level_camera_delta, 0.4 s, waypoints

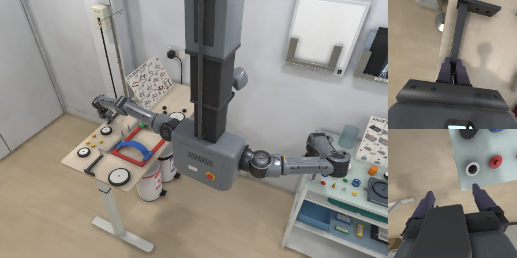R 667 1363 1139, 0 100 0, 87 0 -50, 94. L -618 1325 1623, 13 94 30, 92 0 -40, 15. Base. Camera 2228, 0 66 75, 100 1 0

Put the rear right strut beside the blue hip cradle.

R500500500 L530455494498508490485 B500500500
